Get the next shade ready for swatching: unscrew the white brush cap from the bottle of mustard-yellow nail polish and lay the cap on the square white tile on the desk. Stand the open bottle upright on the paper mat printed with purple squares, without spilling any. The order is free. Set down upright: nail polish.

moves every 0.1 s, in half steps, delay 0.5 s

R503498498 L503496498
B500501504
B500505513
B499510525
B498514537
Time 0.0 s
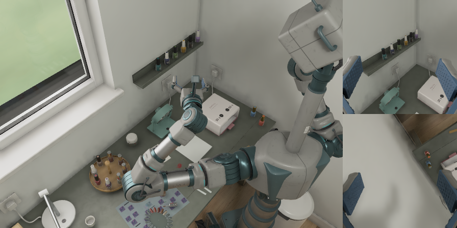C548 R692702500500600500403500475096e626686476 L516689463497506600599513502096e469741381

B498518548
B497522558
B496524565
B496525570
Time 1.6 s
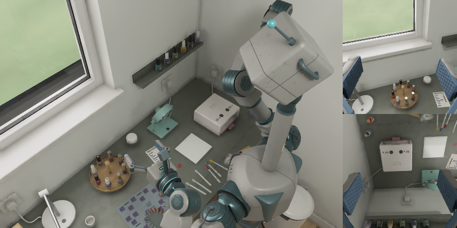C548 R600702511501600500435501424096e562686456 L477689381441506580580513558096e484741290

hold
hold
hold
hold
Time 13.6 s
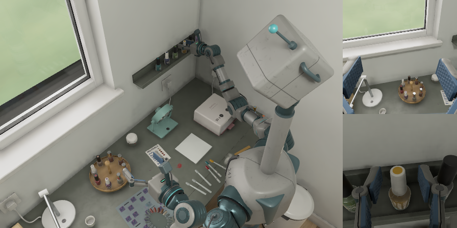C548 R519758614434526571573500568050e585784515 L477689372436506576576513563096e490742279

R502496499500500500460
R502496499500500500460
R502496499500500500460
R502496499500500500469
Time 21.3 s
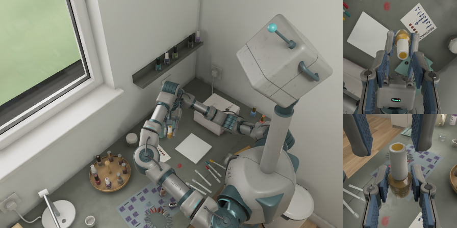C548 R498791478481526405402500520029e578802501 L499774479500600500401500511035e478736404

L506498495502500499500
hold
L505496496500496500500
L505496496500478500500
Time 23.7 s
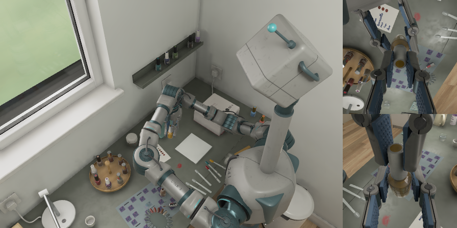C548 R498791479481526405402500519029e579802501 L498778479498600499590501457017e477734403

L504496499503392498500
L503496498503392498500e504490502
L503496498503392498500
L503496498503392498500
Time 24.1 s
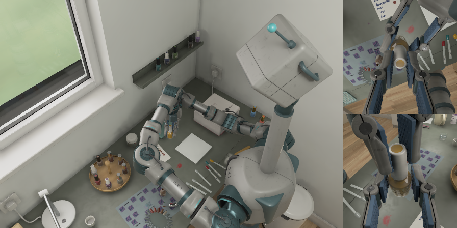C548 R498791479482526405402501520029e578801502 L498778479498600500593502536017e478732402

L503498498502392499500
L503498498502392499500
L502496496502396499500
L504496495502416499500
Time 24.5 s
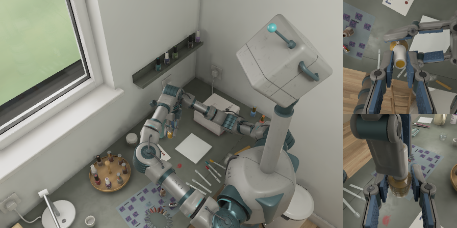C548 R498791479481526405402501520029e578801502 L498778479498600499536501593017e478729402

L504498495502440499522
L505498496500468497500
L505498496500490497500
hold
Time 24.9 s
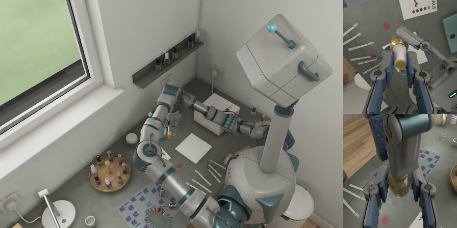C548 R498791478481526405402500519029e579801501 L498778479499600499456500590017e479727402

L499496496500504500500
L499496496500518500500
L500496497500538500500
L500498497500564500500
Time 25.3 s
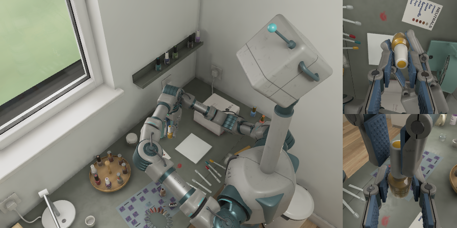C548 R498791478481526405402500520029e578802501 L499778479500600500420500560028e479725402

L500498497499588498500
L500496497499600498500
L502496496502602499500
L502496496504602495500
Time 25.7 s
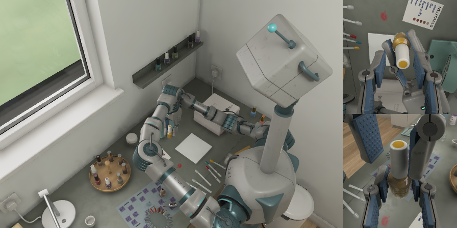C548 R498791478481526405402500520029e578802501 L499778479500600500423500564039e479725401

L499498496506600491500
L499500496513600483500
L499500496519598479500
L498500497527596476500
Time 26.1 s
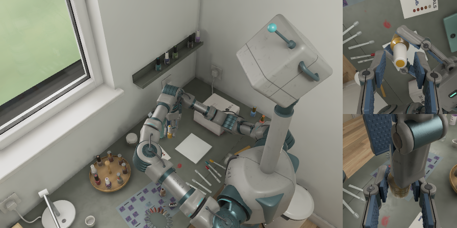C548 R498791478481526405402500520029e578802501 L499778479500600499474501597039e479728402

L498498497533596474500
L498498494540592476500
L499498496545588477500
L499498496551586478500
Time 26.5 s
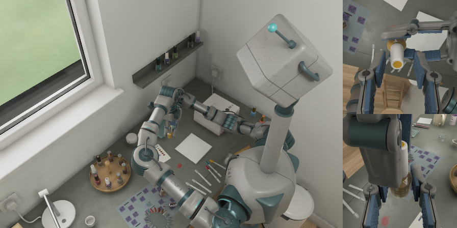C548 R498791478481526405402500520029e578802501 L499778479508600503549494587039e475733400

L498498497557584480500
L499498496564580486500
L498498494568576488500
L499498496570574494500
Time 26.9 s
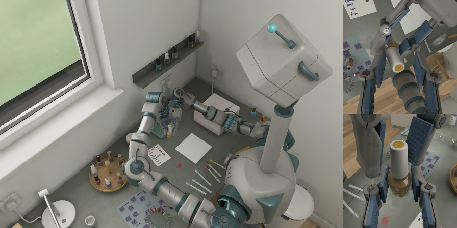C548 R498791478481526405402500520029e578802501 L498778479531594513590466528039e469743394

L498498497570568498500
L500498497556550502500
L500498497537532503500
L502496496520516503500
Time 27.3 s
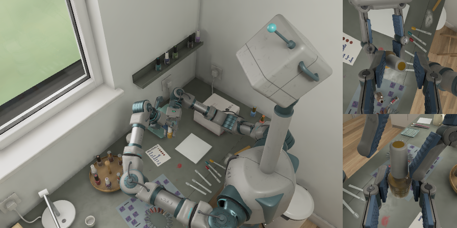C548 R498791478481526405402500520029e579802501 L497778479555580523579459454039e466756389

hold
hold
hold
L496498498500500500489
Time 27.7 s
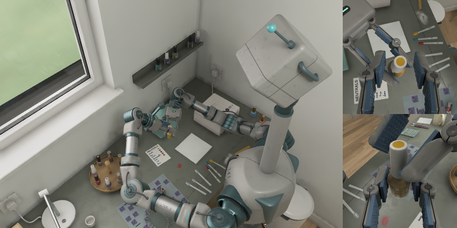C548 R498791478481526405402500520029e579802501 L496778478570566528544492410039e466767387

L492500499500500500461
hold
L498498497
hold
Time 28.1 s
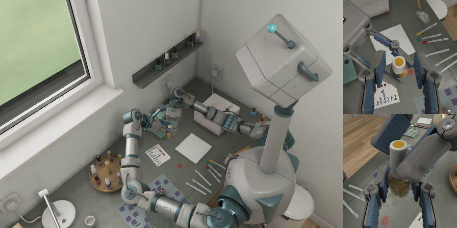C548 R498791478481526405402500520029e579802501 L496778478571564529537501407039e466768387

hold
R502496496500506500500 L500498497500494500500
R502496496500512500500 L500498497500486500500
R502496496498520501500 L500498497501476502500
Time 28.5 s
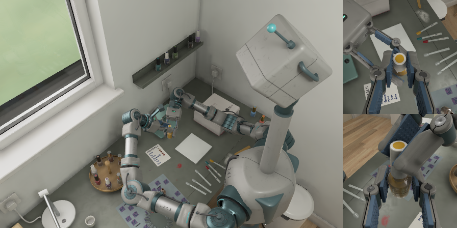C548 R498791479481526405402500520029e579801501 L495779478571564529537500407017e467768387

R500496497498526501500 L501496494501466502500
R502496496501530502500 L503496493500462500500
R500496497501532502500 L503496493500464500500
R502496499498532501500 L504496495500462500500
R502496499498532501500 L504496495500462500500
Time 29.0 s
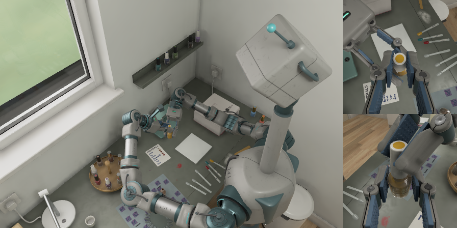C548 R498791478477526406403501524029e581803502 L495779478570564532541500409017e466769385

R502496499500532500500 L504498495500464500500
R502496499500532500500 L504496495500464500500
R500496500500532500500 L504496495500462500500
R500498500500532500500 L504498495500462500500
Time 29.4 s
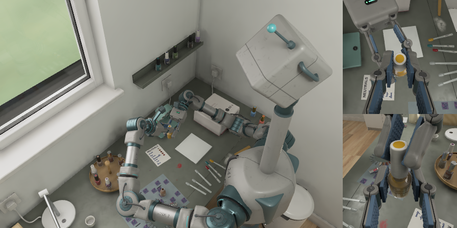C548 R497791478457526414411500545029e591808501 L495778478559564549564500423017e462771376

R500498500498532501500 L504498495500464500500
R501496502498534501500 L506496495502464499500
R501496502500534500500e527516483 L506496495502462499500
R500498500500532500500 L506496495500462500500
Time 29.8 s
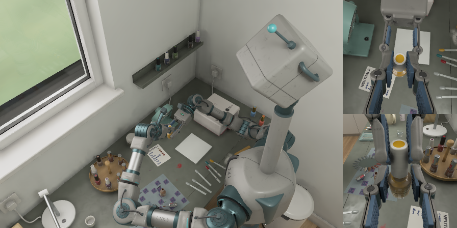C548 R498791478437526427424500565029e601812500 L496778477542565564583500444017e460770369

R498498501500532500500 L505496496500464500500
R498500501500532500500 L505498496499464498500
R498500501499532498500 L505498496499464498500
R498498501497530500500 L505498496500466500500e508494531
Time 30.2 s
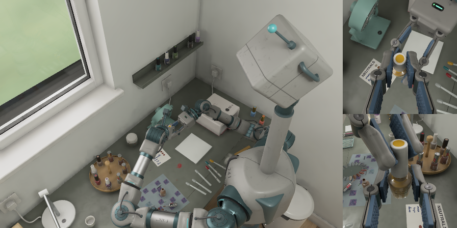C548 R498791478421526444442500582029e609815497 L496778477523564573595501470017e459768366

R498498501500524500500 L505496496500472500500
R497498500500516500500 L504496495500482500500
R497498500499508498500 L504490495498492501500
L504484495
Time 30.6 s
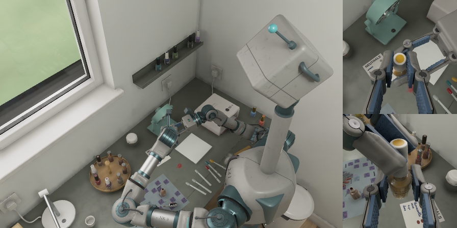C548 R498791478410526465464499593029e614819493 L497778477501564577600500498017e460768369

hold
L504492495499500498500
hold
hold
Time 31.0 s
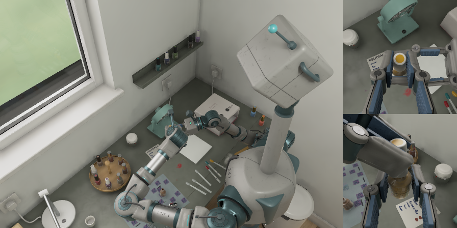C548 R498791478405525481480500598029e614823487 L497778477485563576598500519017e461767374

hold
hold
hold
hold
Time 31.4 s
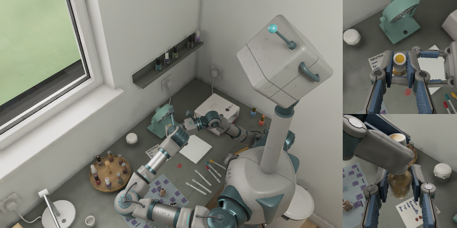C548 R498791478405525482481500598029e614823486 L498776477484564575598500521017e461766375

hold
hold
hold
hold
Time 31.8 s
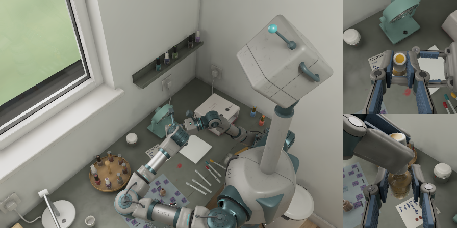C548 R498791478405525482481500598029e614823486 L498776477484564575598500521017e461766375

hold
hold
hold
hold
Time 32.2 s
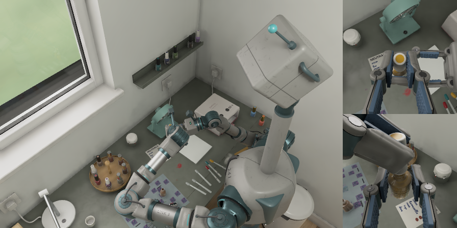C548 R498791478405525482481500598029e614823486 L497776477484564575598500521017e461766375

hold
hold
hold
hold
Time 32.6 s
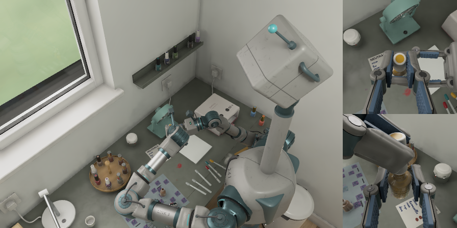C548 R498791478405525482481500598029e614823486 L497776477484564575598500521017e461766375

hold
hold
hold
hold
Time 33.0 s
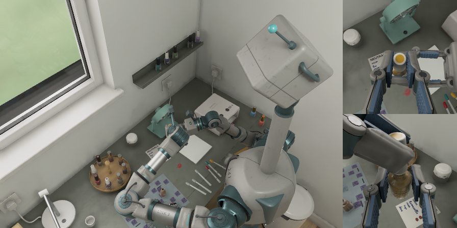C548 R498791478405525482481500598029e614823486 L497776477484564575598500521017e461766375

hold
hold
hold
hold
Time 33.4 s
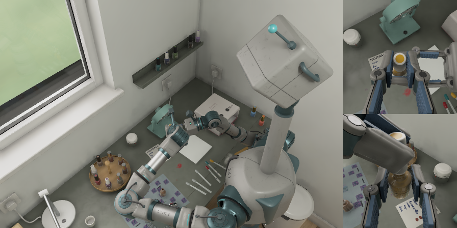C548 R498791478405525482481500598029e614823486 L497776477484564575598500521017e461766375

hold
hold
hold
hold
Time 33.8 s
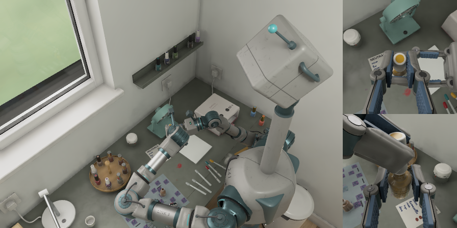C548 R498791478405525482481500598029e614823486 L497776477484564575598500521017e461766375

hold
hold
hold
hold
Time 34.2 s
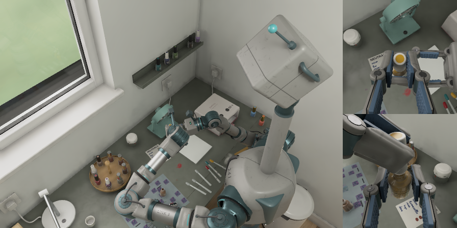C548 R498791478405525482481500598029e614823486 L497776477484564575598500521017e461766375

hold
R498504501 L502486496
R498510501 L502472496
R499514498 L504452495
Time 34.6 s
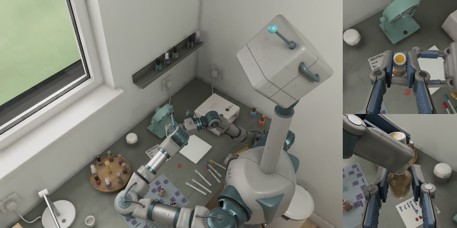C548 R498791478405525482481500598029e614823486 L497776477484564575598500521017e461766375

R499516496 L502440496499498498500
R493514487502494499500 L496442495499488478500
R486514473500488500500 L489454495500476456500
R473520453500478500500 L484468495499468441500
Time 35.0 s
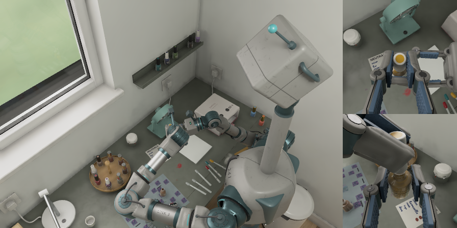C548 R498791478405525482481500598029e614823486 L497775477484564575598500521017e461766376

R465524434500470500500 L480476492499464437500
R459528423500466500500 L479480491496460436500
R458530419500464500500 L479480491493460436500
R458530419501462502500 L479480491490460435500
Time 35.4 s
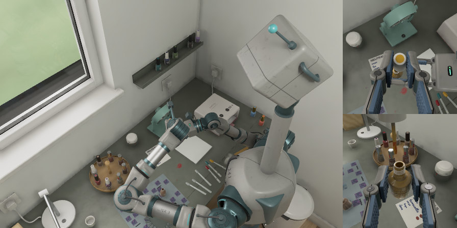C548 R497794478405526481480500598029e615824485 L497765477486565574597493524017e461760378

R460530421501462502500 L480480492487458438500
R460530421502462499500 L480482492484458440500
R461530419502462499500e424494476 L479480491482458441500
R461530419500462500500 L479480491480456443500
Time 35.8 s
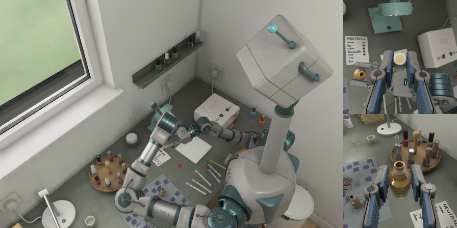C548 R490800465411526462461500592029e608823486 L493759476499571571573453549017e462763378

R461530419500464500500 L480480492479456444500
R461530422501464502500 L480480492474456444500
R461530422501464502500 L480480492473454446500
R461532422502464499500 L481482491470454448500
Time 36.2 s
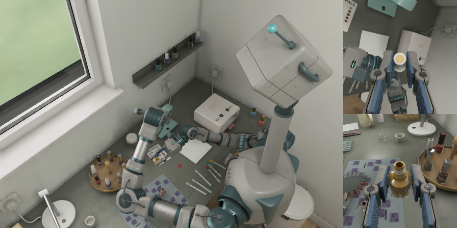C548 R480808449425526439437500578029e595822485 L488755474513575565525434571017e463764380

R462538424502464499500 L481480491468456449500
R468554439503472500500 L480478492469460454500
R476572450503478500500 L477478492471464460500
R490584473500488500500 L477478492484478477500e496468498
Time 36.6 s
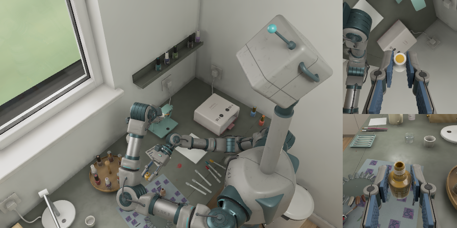C548 R470816432445525420418500557029e577820478 L483751473527577558472449581017e463763382

R499584491 L478478494e492466486
R504560499 L488484497e495476494
R506530501
R504512502 L506498501500500500500
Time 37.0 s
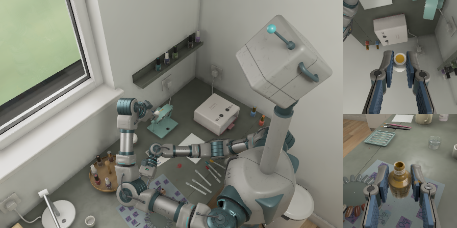C548 R461826416468525409406500533029e559813468 L478748471539577550432487573017e464758384

R504504502 L506498501
R504504502
hold
hold
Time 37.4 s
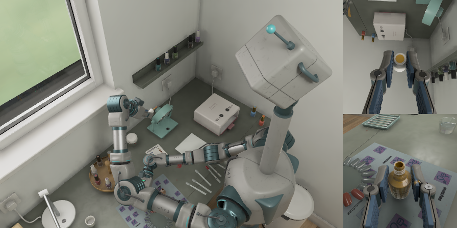C548 R459843412473525407404500528029e552809460 L473744470543576548425500566017e463752383

hold
hold
L502498503
hold
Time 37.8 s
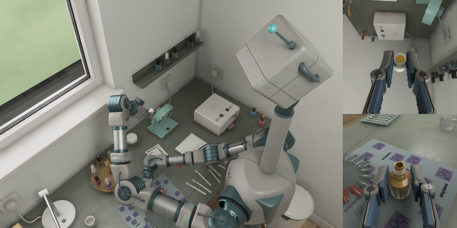C548 R459845412473525407404499528029e551809459 L473744470543576548425500566017e463752383

hold
L503498500
hold
hold
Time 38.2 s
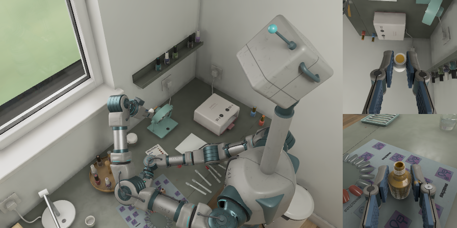C548 R459845412473525407404499528029e551809459 L473744470543576548425500566017e463752383

hold
hold
hold
hold
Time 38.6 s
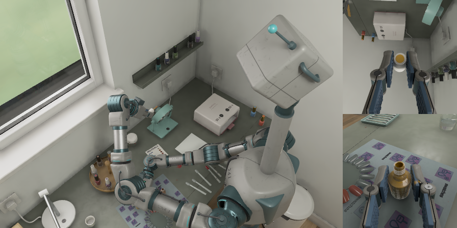C548 R459845412473525407404500528029e551809459 L473744470543576548425500566017e463752383

hold
R504502502
R504498502502500499521
hold
